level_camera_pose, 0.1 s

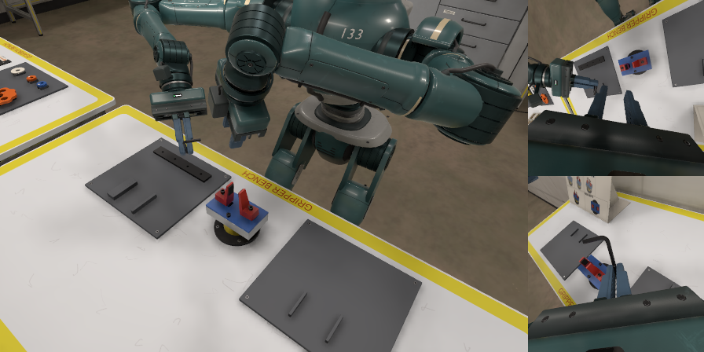R -151 463 575, 19 62 -76, -97 3 -22, 4. L -43 351 483, -18 90 39, 31 43 -85, 30. Base. Camera 1459, 2 68 73, 100 -3 0
R462616394519562424403503478004 L489588371482590539531543415030 B500500500

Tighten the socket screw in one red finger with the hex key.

R465615393530557424406502465000 L483586374478588542537547420030
